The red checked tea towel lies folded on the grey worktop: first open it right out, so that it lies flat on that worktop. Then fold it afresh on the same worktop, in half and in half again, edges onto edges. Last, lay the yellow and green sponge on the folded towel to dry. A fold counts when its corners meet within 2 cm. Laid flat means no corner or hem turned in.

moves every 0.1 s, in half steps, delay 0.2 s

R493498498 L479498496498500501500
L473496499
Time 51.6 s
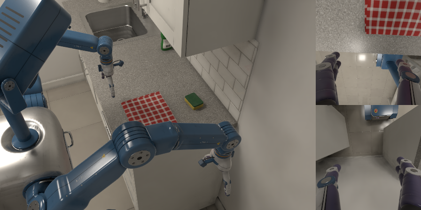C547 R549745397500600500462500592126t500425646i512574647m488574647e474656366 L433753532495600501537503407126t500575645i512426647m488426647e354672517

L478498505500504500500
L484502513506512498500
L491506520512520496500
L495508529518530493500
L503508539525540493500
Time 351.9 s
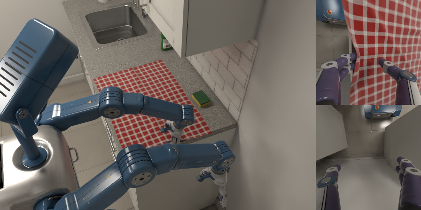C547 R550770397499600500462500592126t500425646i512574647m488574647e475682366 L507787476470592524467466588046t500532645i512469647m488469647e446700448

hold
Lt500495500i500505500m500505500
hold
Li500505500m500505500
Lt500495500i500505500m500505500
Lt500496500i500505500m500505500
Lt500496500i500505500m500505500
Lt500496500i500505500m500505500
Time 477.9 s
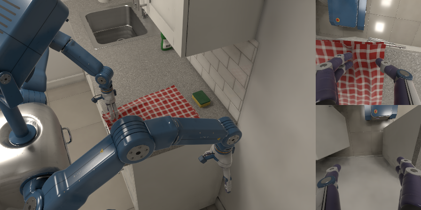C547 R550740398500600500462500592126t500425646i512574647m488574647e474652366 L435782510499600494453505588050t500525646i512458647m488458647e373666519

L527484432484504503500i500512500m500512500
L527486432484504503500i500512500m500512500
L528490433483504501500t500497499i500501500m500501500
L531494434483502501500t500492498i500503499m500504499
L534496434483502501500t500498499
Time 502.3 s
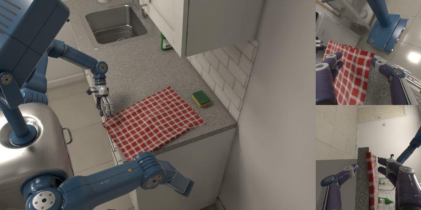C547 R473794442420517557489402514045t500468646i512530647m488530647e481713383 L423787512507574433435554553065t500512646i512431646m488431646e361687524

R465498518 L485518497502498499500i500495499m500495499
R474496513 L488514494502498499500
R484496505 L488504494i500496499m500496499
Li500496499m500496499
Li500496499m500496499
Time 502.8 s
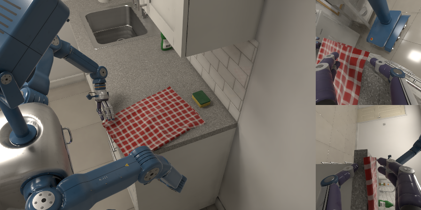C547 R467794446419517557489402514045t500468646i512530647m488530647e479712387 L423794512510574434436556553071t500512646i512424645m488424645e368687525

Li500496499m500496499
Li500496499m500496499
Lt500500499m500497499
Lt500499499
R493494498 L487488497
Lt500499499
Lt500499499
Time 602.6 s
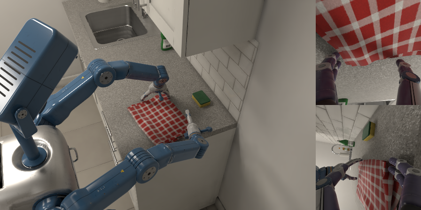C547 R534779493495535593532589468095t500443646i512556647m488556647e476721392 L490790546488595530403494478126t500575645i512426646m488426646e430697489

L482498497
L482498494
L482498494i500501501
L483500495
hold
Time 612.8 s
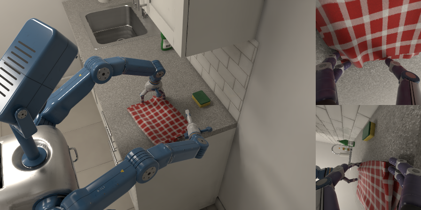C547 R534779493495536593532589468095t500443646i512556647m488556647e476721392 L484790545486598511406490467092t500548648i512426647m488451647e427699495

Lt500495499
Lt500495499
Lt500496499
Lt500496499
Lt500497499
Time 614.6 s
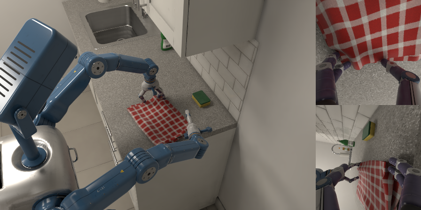C547 R534779493495535593532589468095t500443646i512556647m488555647e476721392 L484791544501600506405503470082t500538645i512426647m488450646e420694498

hold
hold
Lt500514500
Rm500511498 Lt500512500
hold
Lt500507500
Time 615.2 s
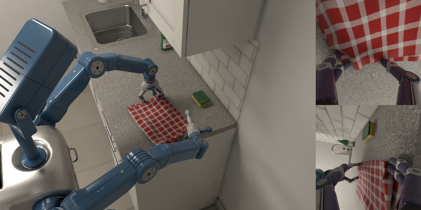C547 R534780493495535593532589468095t500443646i512556647m488555647e476721392 L484791545501600505405503470086t500541645i512426647m488451647e421694498

Rm500511498 Lt500506500
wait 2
Lt500505501
Rm500511498 Lt500505501
Lt500506501
hold
Lt500506500
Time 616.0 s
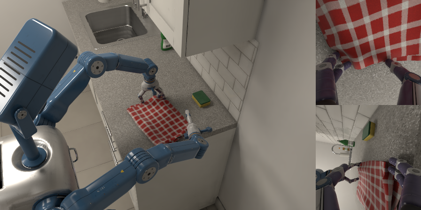C547 R534779493495535593531589468095t500443646i512556647m488555647e476721392 L484791545501600506405503470094t500549645i512426647m488452647e420694498

Lt500506500
Lt500506500
L492506499t500506500
Lt500496502
Lt500496502
Lt500497502
Rm500511498 Lt500499502
Lt500500501
Lt500501501
Lt500502501
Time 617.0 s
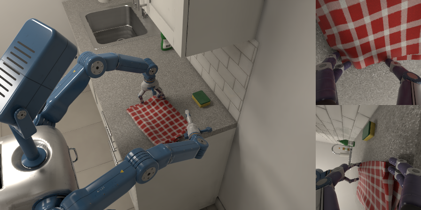C547 R534779493495535593532589468095t500443646i512556647m488555647e476721392 L484791544501600505405502470093t500549647i512426647m488451647e421694498

hold
Lt500502501
Lt500503501
hold
Rm500512498 Lt500504500
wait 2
L493510501500498500500
L493508501498498501500
L494508499496498501500
L494506499496498501500
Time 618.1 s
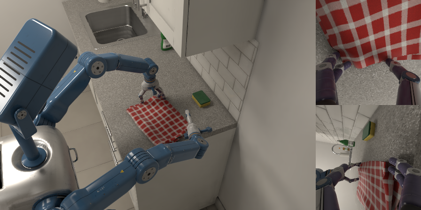C547 R534779493495535593531589468095t500443646i512556647m488556647e476721392 L484791545500600505405501470095t500550648i512426647m488451647e421695498

hold
L493506498497498503500
Rm500510498 Lt500503500
hold
Lt500503500
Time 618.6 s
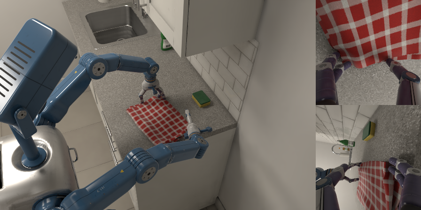C547 R534779493495535593531589468096t500443646i512556647m488556647e476721392 L484791545499600502405499469097t500552648i512426647m488451646e422697499

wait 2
Lt500505500
hold
Lt500505500
Lt500505500
Rm500509498 Lt500505499
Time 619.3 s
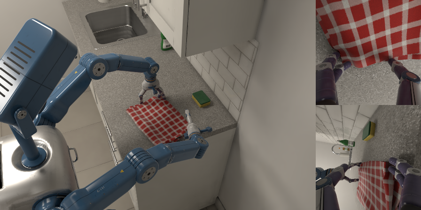C547 R534779493495535593531589468095t500443646i512556647m488556647e476721392 L484791545499600502405500469103t500559648i512426647m488451646e422696499

Lt500505499
Lt500505499
L492504499
Lt500503500
Lt500503500
Lt500503500
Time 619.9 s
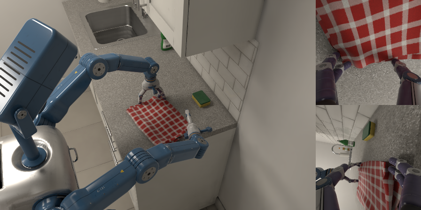C547 R534779493495535593531589468095t500443646i512556647m488556647e476721392 L484791545499600502405500469111t500567647i512426647m488452646e422696499

Rm500509498 Lt500504499
Lt500504499
L492504499493498501500t500504499
Rm500509498 L492502499487496500500t500503499
L492500499479494496500t500503499
L487502497475492494500t500503499
L484506493469492494500
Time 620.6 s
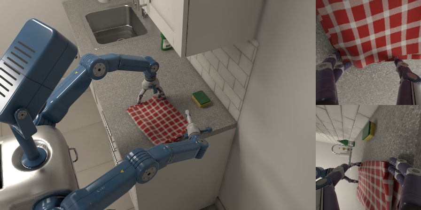C547 R534779493495535593531589468095t500443646i512556647m488555646e476721392 L485791545500600497405499467117t500572646i512426647m488452646e421699500

L483506488469492494500t500502499
L482508487472492494500t500502499
L482508487476494496500t500502499
hold
L482508484493498501500t500501500
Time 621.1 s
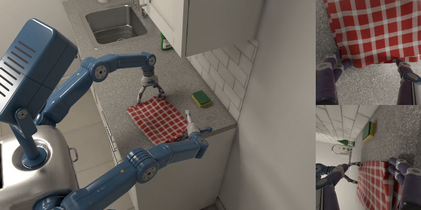C547 R534779493495536593532589468095t500443646i512556647m488556646e476721392 L485790545509596474408498462120t500576645i512426647m488451646e420708505

hold
Lt500501500
Rm500509499 L482508484t500502499
Lt500498501i500499498
Li500502500
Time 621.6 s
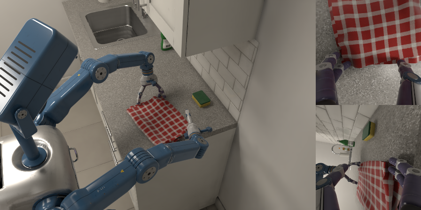C547 R534779493495536593531589468095t500443646i512556647m488556646e476721392 L485790545511595471408498461122t500578644i512426647m488450647e420708506

Li500503500
Li500506501
hold
Li500505501
Li500505501
Li500505501
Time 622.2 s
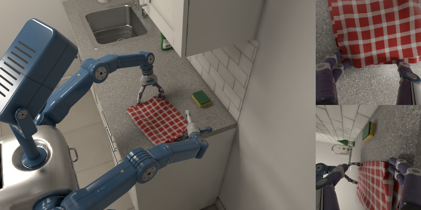C547 R534779493495536593532589468095t500443646i512556647m488556646e476721392 L485790545511595471408498461117t500576645i512432647m488450647e420708506

Li500505500
Li500504500
Li500504500
Li500504500
Rm500509499 Li500504500
Li500504500
Li500504500
L483508485498500504500i500504500
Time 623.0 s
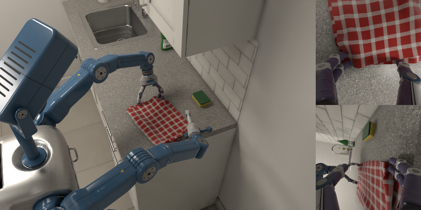C547 R534779493495536593532589468095t500443646i512556647m488556647e476721392 L485790545511595471408498461112t500575645i512443648m488450647e420708506

L485508484506498508500t500501500i500504499
L487506484517494512500i500504499
L490506485526492513500i500503499
L493504488527492514500
L494504489527492514500i500501500
L494506489527494514500
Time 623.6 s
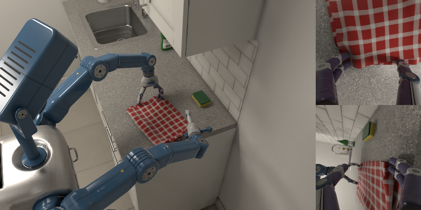C547 R534779493495536593531589468095t500443646i512556647m488555647e476721392 L485790544506599484409499458110t500576645i512448647m488450646e420701502

L494506492523494512500
L493504495518496513500
L493504495516496513500
Rm500510498 L493504495513496510500
L492504496508498507500
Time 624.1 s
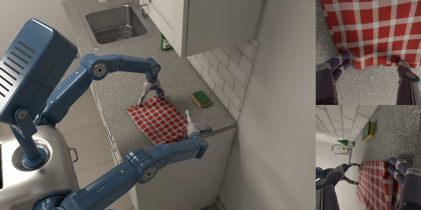C547 R534779493495535593532589468095t500443646i512556647m488555647e476721392 L485791543496600505411499453110t500576645i512449646m488450647e424696496

hold
hold
Lm500508500
Lm500512500
Rm500510498 Lm500512500
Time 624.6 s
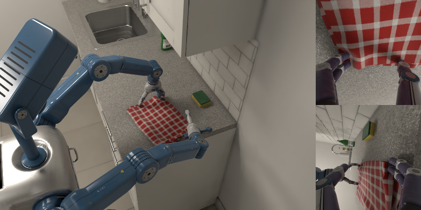C547 R534779493495535593532589468095t500443646i512556647m488555647e476721392 L486790543494599510412499453109t500576645i512449646m488452647e425695495

Rm500510497 Lm500510500
Lm500509500
Rm500511497 Lm500509500
Lt500501500m500508500
Lm500508500
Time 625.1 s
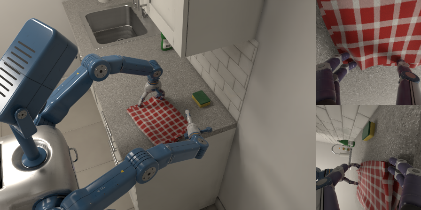C547 R534780493495535593532589468095t500443646i512556647m488555646e476721392 L486790543494599510412499453102t500576645i512449646m488467647e425695495

Lm500507500
hold
hold
Rm500512499 Lt500500499
hold
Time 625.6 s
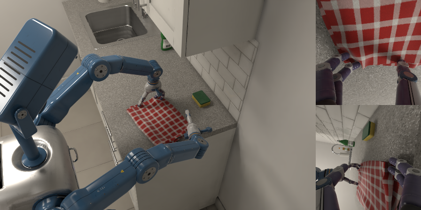C547 R534780493495535593532589468095t500443646i512556647m488555646e476721392 L486790543494599510412499453099t500578645i512449646m488474647e425695495

hold
Rm500512498 L490504500498502504500t500501500
L488504502497504505500
L490502503494506505500t500501500
L490502503492506506500
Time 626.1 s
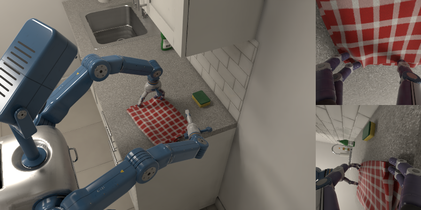C547 R534779493495535593532589468095t500443646i512556647m488556647e476721392 L485790543493599509411498454100t500578645i512449646m488475647e425696495

hold
hold
hold
Rm500511498 Lt500501498
L489506496t500500499
Lt500484506
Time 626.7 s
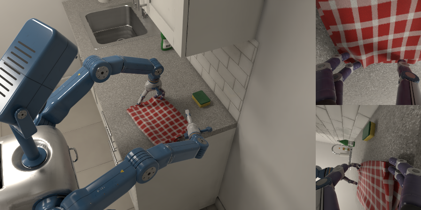C547 R534779493495535593531589468095t500443646i512556647m488556647e476721392 L486790544492599507410495457099t500579644i512449646m488475647e426698495

Lt500484506
Rm500510498 Lt500483505
Lt500483504
Lt500483503
Lt500483502
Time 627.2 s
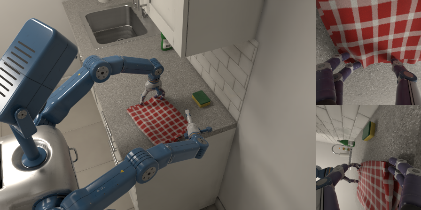C547 R534779493495535593532589468095t500443646i512556647m488556647e476721392 L486790544492599507410495457081t500560650i512449646m488475647e426698495

Lt500487501
Lt500490500
Lt500491499
Lt500493499
Lt500493498
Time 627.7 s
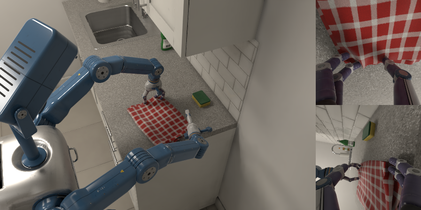C547 R534779493495535593532589468095t500443646i512556647m488556647e476721392 L486790544492599507410495457061t500541652i512449646m488475647e426698495

Lt500493498
Rm500510497 Lt500493498
Lt500493498
Lt500493497
Lt500494497
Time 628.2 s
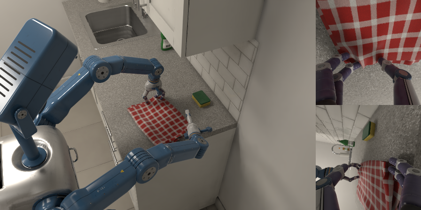C547 R534779493495535593532589468095t500443646i512556647m488555646e476721392 L486790544492599507410495457051t500530649i512449646m488475647e426698495

Rm500511498 Lt500494497
hold
hold
L488506494499502506500
Rm500512499 L488504494502504509500
L487506493502504512500
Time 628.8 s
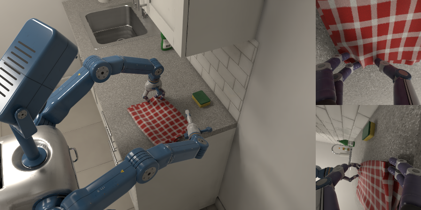C547 R534780493495535593532589468095t500443646i512556647m488555646e476721392 L486790544492599507410495457043t500523646i512449646m488475647e426698495

L487506493500502510500
L487506493500502510500
L484508493
hold
hold
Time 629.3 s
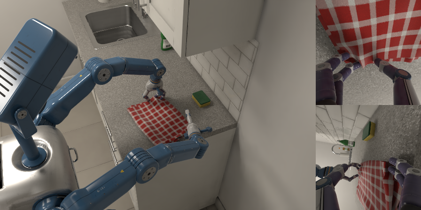C547 R534779493495535593532589468095t500443646i512556647m488556647e476721392 L486789544486599510409491459043t500522645i512449646m488475647e428699494

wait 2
Rm500510498 Lt500492500m500505501
Lt500488498m500511497
Lt500488497m500511497
Lt500487496m500511496
Lt500488496m500510496
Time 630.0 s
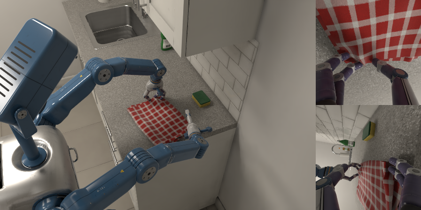C547 R534779493495535593532589468095t500443646i512556647m488556647e476721392 L486789544486599510409491460029t500513644i512449646m488483645e428699494

Lt500489497m500509497
Lm500509497
Lm500508498
Lm500508497
Lm500508497
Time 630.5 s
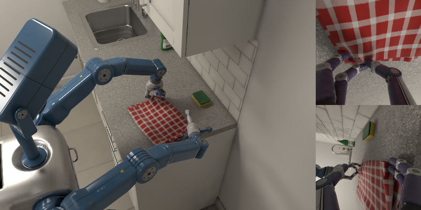C547 R534779493495535593532589468095t500443646i512556647m488556647e476721392 L486789544486599510409491460012t500500641i512449646m488494642e428699494

Rm500509498
hold
L484508493t500514503i500528500m500485504
L484500493t500535505i500519500m500468505
L484492493t500543504i500506500m500458505
Rm500510498 L485486494t500535503i500488500m500466503
L487482493t500525499i500483500m500476500
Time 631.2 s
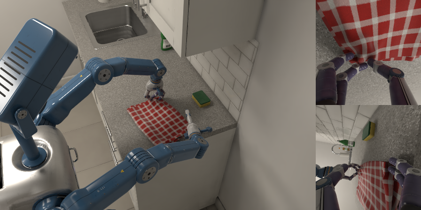C547 R534779493495535593532589468095t500443646i512556647m488555647e476721392 L486789544486599510409491460031t500521645i512466647m488479646e428699494

L487482497493500498500i500487500
L488486502489502493500
L489488506486502489500
L489488506487500487500t500501500
L490490503490500490500
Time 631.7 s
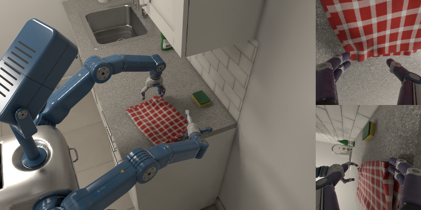C547 R534779493495535593531589468095t500443646i512556647m488555647e476721392 L486783545489599505408492461087t500553645i512449647m488449647e425697496

L489494499492500493500
L488498494
hold
hold
hold
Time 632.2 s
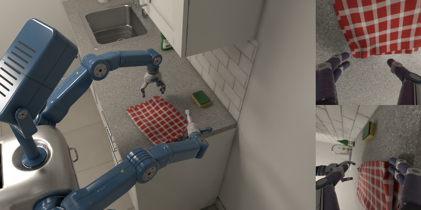C547 R534779493495536593532589468095t500443646i512556647m488556646e476721392 L487781546497600499408497462088t500553645i512448647m488448647e423697498

R479502486
R480496485
R483488483
R486482480
R487482474498500501500m500504499
R486486473497500503500m500495501
